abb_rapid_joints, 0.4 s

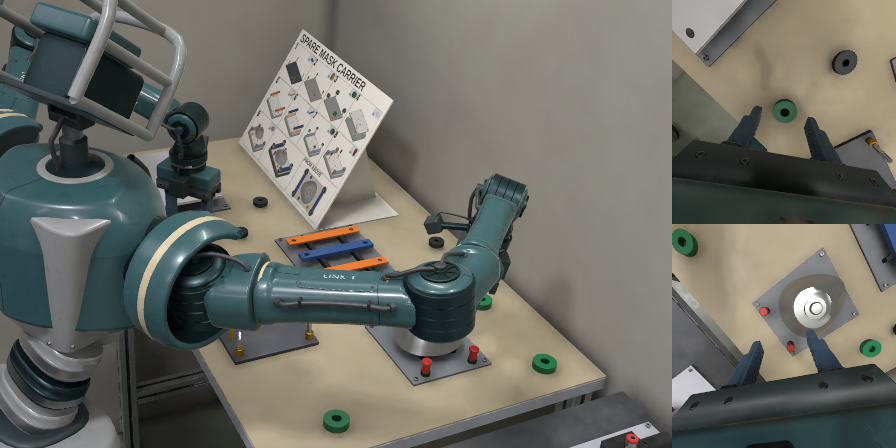R joints 106 64 -106 86 -72 93 -113, 462 -379 113, -12 15 -98, 72 69 1, 60. L joints 113 45 -120 117 -81 71 -96, 398 184 55, 0 0 -100, 30 -95 0, 60. Torso joints 352. Base. Camera -671 -1014 1002, 68 54 -50, 65 -76 6
T_ROB_R: MoveAbsJ [106.4,63.6,-105.5,85.6,-72.4,93.3,-112.8], vmax, fine, tool0;
T_ROB_R: g_MoveTo 60.3;
T_ROB_L: MoveAbsJ [113.1,45.1,-120.4,117.5,-81.5,70.9,-95.9], vmax, fine, tool0;
T_ROB_L: g_MoveTo 60.4;
Set_torso [352.3];
Set_base [0.0,0.0,0.0];

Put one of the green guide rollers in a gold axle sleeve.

T_ROB_R: MoveAbsJ [104.0,53.3,-107.5,55.1,-74.4,91.2,-114.8], vmax, fine, tool0;
T_ROB_L: MoveAbsJ [113.0,45.1,-120.4,117.4,-81.6,70.8,-95.9], vmax, fine, tool0;
Set_base [-0.1,0.2,0.0];
